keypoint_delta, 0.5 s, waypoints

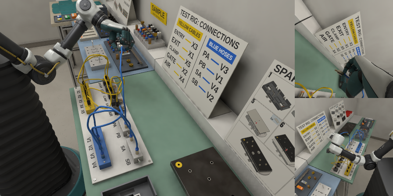R -92 392 766, 23 82 -53, 97 -19 13, 0, tips 18 36 106, 19 56 108, 6 44 63, -10 42 56, -22 42 51. Base. Camera 1480, 0 64 77, 100 0 0

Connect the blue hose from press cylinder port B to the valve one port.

R419484394543421436540413440t502521486i504480485m500500500r500500500l501500501 B500500500
